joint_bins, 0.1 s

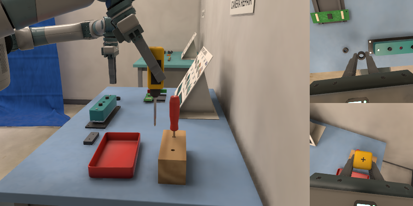R joints 107 56 -88 76 -96 79 -159, 769 -500 262, 51 -1 -86, -2 -100 0, 42. L joints 96 25 -87 97 96 -95 65, 607 80 123, 0 -1 -100, -13 -99 1, 29. Torso joints 572. Camera 695 -1205 402, 8 95 -30, 100 -9 0

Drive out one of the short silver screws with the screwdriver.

129 130 129 139 131 130 129 64 127 134 128 129 125 127 86 0 128
